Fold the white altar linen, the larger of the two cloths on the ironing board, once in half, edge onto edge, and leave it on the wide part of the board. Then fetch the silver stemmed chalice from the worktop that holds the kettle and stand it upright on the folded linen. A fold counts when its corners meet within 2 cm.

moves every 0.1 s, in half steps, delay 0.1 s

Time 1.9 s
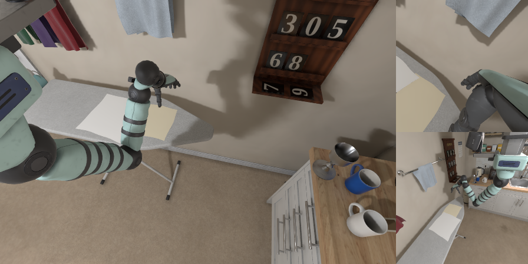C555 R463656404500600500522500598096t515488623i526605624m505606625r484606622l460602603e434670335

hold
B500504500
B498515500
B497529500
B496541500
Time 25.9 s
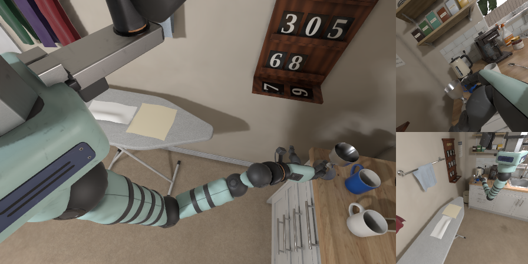C555 R603663329555534576581500441096t515488623i526605624m505606625r484607622l461601604e476677286

B505475480
B503486488
B500496495
hold
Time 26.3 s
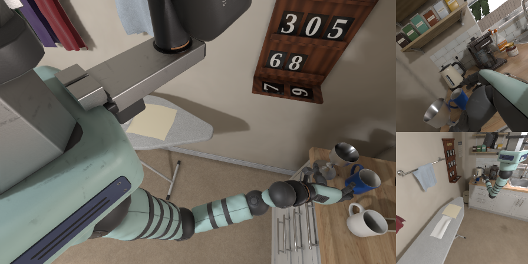C555 R616663313560534572577499436096t515488623i526605624m505606625r484607622l461601604e487677278

hold
hold
hold
hold
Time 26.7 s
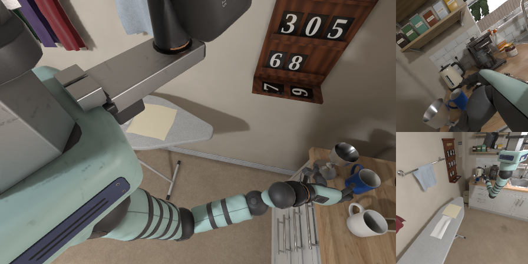C555 R616663313560534572577500436096t515488623i526605624m505606625r484607622l461601604e487677278

R504502502
R522510517
R541518534
R557524550
R561530557
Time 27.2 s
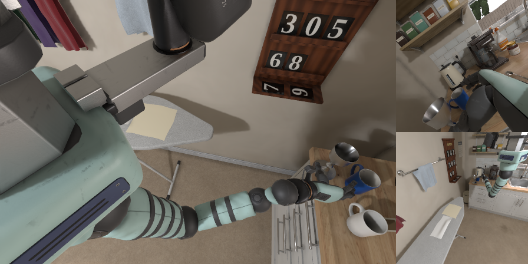C555 R620665317560534572577500436096t515488623i526605624m505606625r484607622l461601604e491675280

R561530564
R555530563
R548526555
R541522546
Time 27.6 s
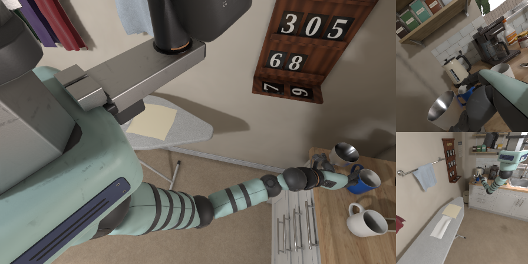C555 R634672330560534572577500436096t515488623i526605624m505606625r484607622l461601604e503669287

R531518537
R523514528
R512508516
hold
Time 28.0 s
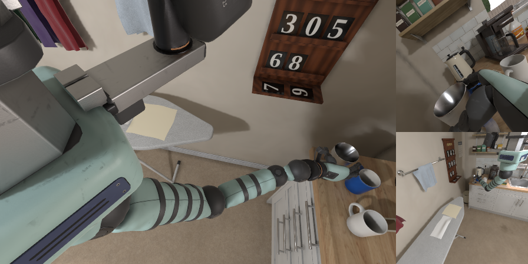C555 R642676339560534572577500436096t515488623i526605624m505606625r484607622l461601604e511662293

hold
hold
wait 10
Rt500504501i500497501m500499500r500499500l500499501
Rt500511502i499492501m500496500r500495500l501496502
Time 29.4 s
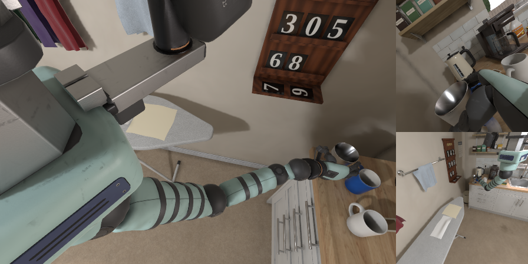C555 R642676339560534572577500436096t515489623i526605624m505606625r484607622l461601604e511662293

Rt500511502i499492501m500495500
Rt500509501i499494500m500495500l500498501
Rt500506500i500495500m500495500r500496499l500499501
Rt499504500i500500501m500495500l500498501
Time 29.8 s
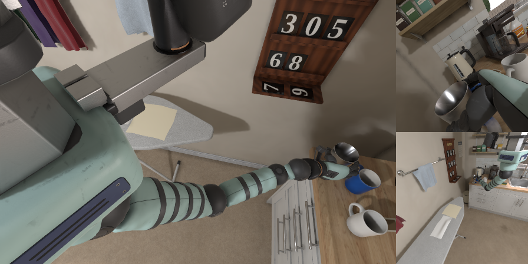C555 R642676339560534572577500436083t516501625i525597625m505600625r484601622l461597606e511662293

Rt499505500i500501500m500495500r500496500l501497502
Rt500501500m500495500r501495500l501496502
Ri500501500m500495500r501494500
Rm500495500
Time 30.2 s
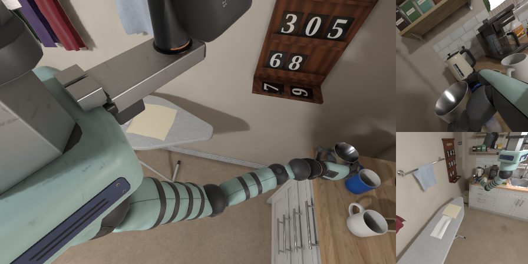C555 R641676339560534572577500436079t515503624i525598625m505595625r485596622l462593607e511662293

Rm500495500r500495500l501498501
Rt500506500i500497500m500499500r500497500
Rt500515500i499492501m500497500
Rt501524499i499488501m500495500
Rt501524499m500493500
R497486499t501524498i499487501m500491499r500499500l500499500
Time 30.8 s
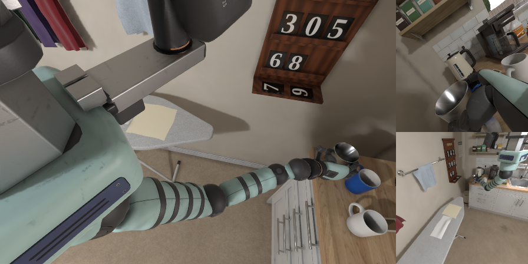C555 R641676339560534572577500436074t515506625i525597626m505593625r485590621l463591609e511662293

R492468498500498500500l500498501
R470454497t504523498m500490499
R446450495500496500500i499487501r500499500
R423462494500494500500
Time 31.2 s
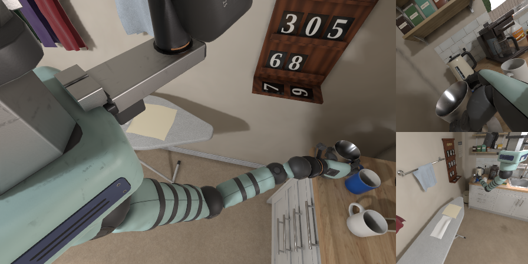C555 R635668339559535573578500437073t513506624i525596626m505593625r485589621l463589609e505666291

R414472492
R410482492502496499500
R409488495502494499500
R409492491499494498500
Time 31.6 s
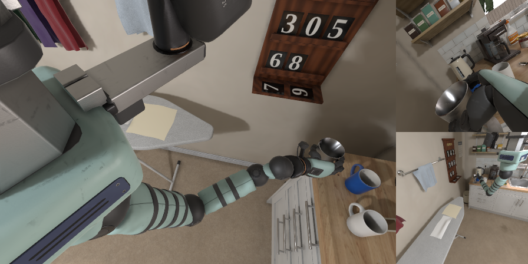C555 R617664337557534575580500439073t514506624i525596626m505593625r485589621l463589609e494673288

R407496492499494498500
R411498494502494499500t505523498
R415498494
R425498495500496500500
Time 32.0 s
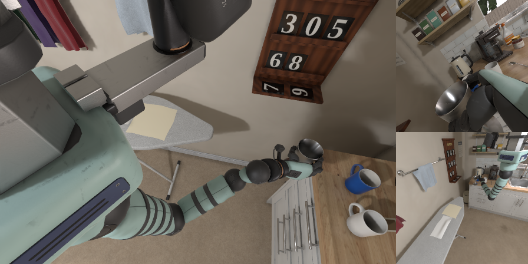C555 R595664335554534577582500443074t515506625i525596626m505593625r485589621l463589609e474680281

R437500495500496500500
R463498496
R486498499
hold
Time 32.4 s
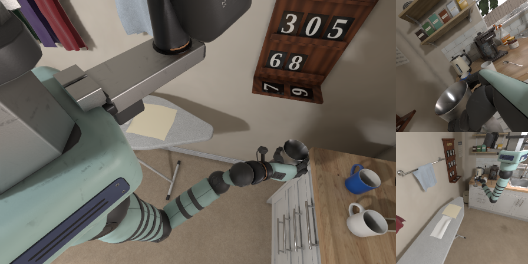C555 R586664334553534578583500444074t515506625i525596626m505593625r485589621l463589609e467681277

R501500502
hold
B499503502
B498509506
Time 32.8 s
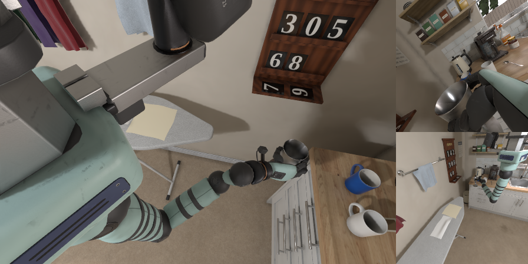C555 R586664335553534578583500444073t515506625i525596626m505593625r485589621l463589609e467681277

B496516512
B494523518
B492531523
B491538528
